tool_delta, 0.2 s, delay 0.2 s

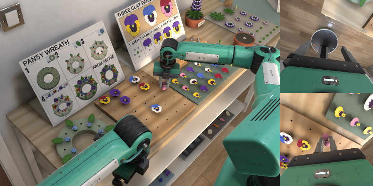R 152 965 983, -1 100 0, 100 1 -10, 21. L 9 787 420, 1 100 -1, 53 0 85, 110. Base. Camera 1019, 3 72 69, 100 -4 0

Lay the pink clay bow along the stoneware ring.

R489494461500500502480 L500500500 B500500500
